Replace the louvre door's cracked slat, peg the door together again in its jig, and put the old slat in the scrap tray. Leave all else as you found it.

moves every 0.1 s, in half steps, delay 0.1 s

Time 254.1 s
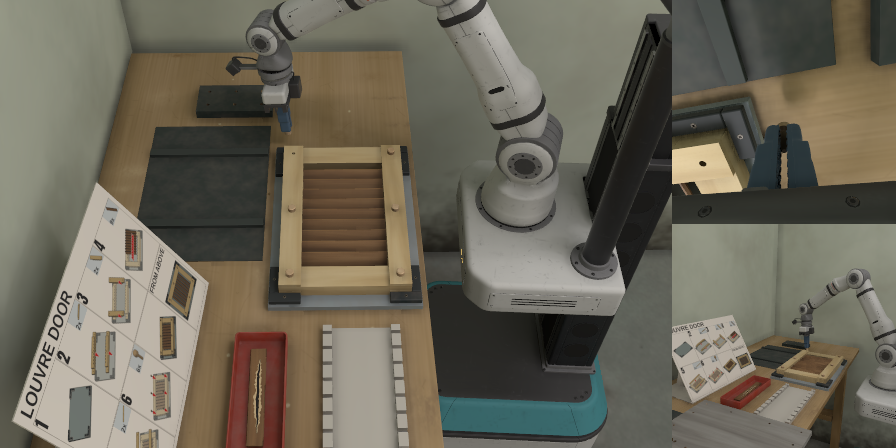C549 R475790568512599493513505599005e544682547

R526502511486526475500
R526502509489524474500
R524500511488524476500
R524500511486524475500
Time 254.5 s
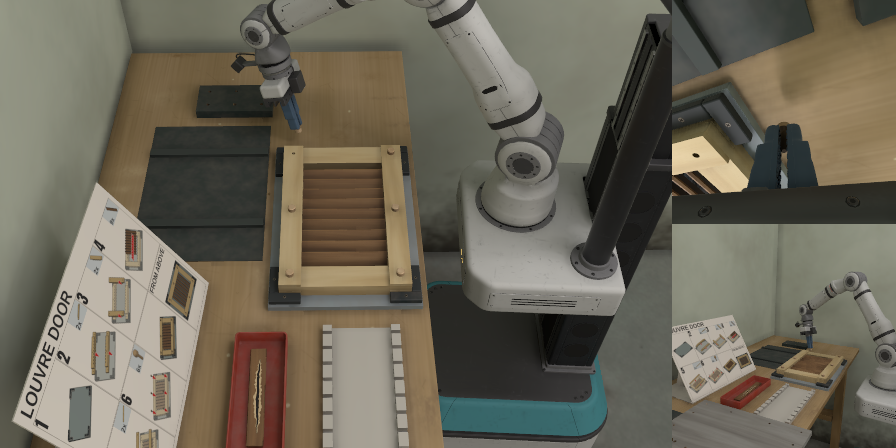C549 R481790570527594481531510595005e539686552

R523498513486526475500
R523500513487526473500
R524502509489524474500
R524502509488524476500
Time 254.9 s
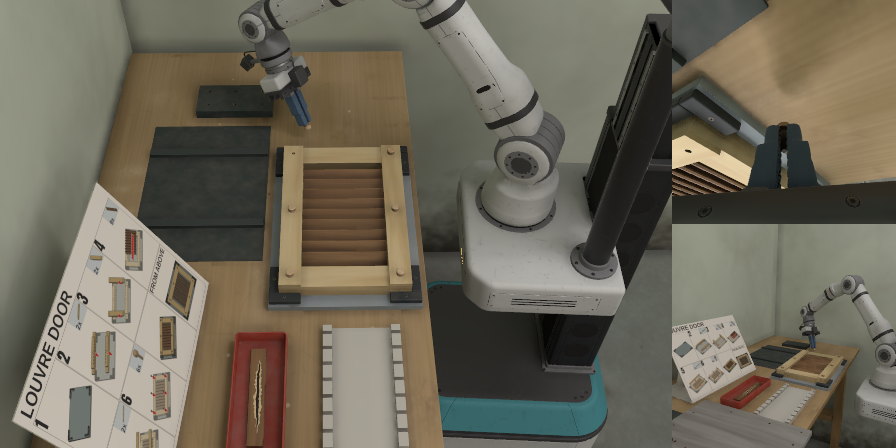C549 R485790573538586467549512586005e535691558

R523502508486524475500
R522500510486524475500
R520502510486524475500
R520500510488524476500
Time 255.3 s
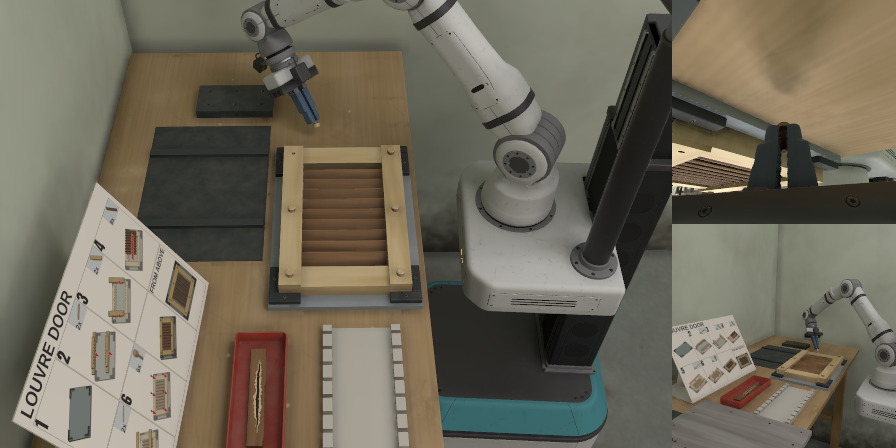C549 R490790574545576453564509576005e532696564

R520498510488522476500
R519498507489520480500
R517498507492518483500
R515500506494514486500
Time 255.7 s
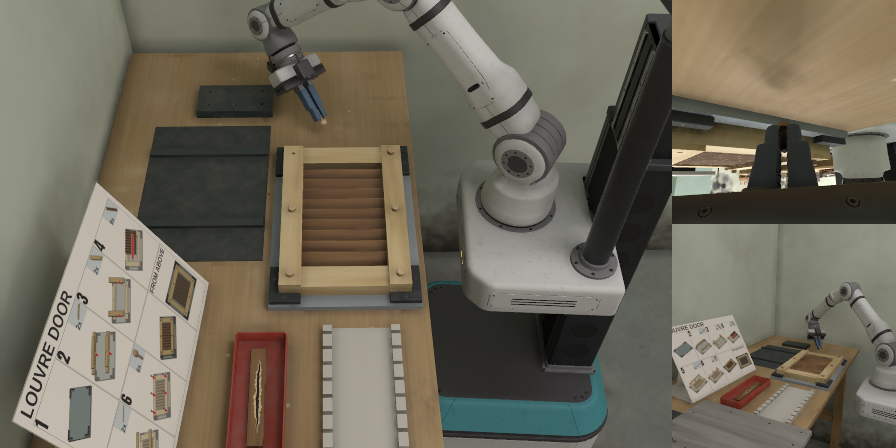C549 R494790576547564440576504565005e531700570

R511502505493512488500
R505506504494508492500
R503508503497506495500
R500512500
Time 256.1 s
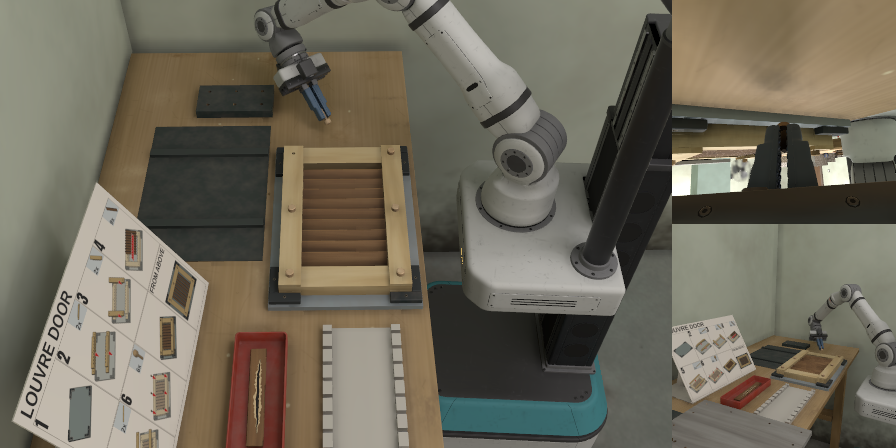C549 R495791577547558434581501559005e531703573

R500514500
R502516501
R502516501
R502516501
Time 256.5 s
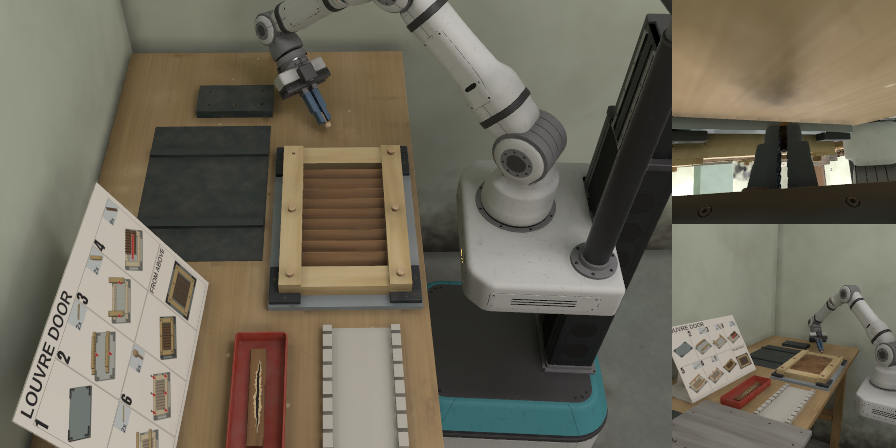C549 R496794577547558434581500558005e530704574

R502516501
hold
hold
hold
